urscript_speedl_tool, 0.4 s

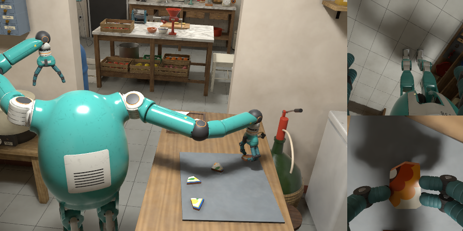R 415 938 1376, 0 100 0, 43 0 -90, 33, tips 0 -26 130, 12 24 130, -12 24 130. L -642 679 1655, 0 100 0, 95 0 32, 126, tips 0 75 145, 12 -74 147, -12 -74 147. Base. Camera 993, 2 46 89, 100 -4 0

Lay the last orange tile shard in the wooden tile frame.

speedl(in_tool([-0.004, -0.177, -0.022, 0.00, 0.00, -0.94]), a=5) # right
rq_move(218) # right
set_thumb([0.000, 0.000, 0.000]) # right
set_index([0.000, 0.000, 0.000]) # right
set_middle([0.000, 0.000, 0.000]) # right
speedl(in_tool([0.000, 0.000, 0.000, 0.00, 0.00, 0.00]), a=5) # left
rq_move(0) # left
set_thumb([0.000, 0.000, 0.000]) # left
set_index([0.000, 0.000, 0.000]) # left
set_middle([0.000, 0.000, 0.000]) # left
set_base([0.000, 0.000, 0.000])
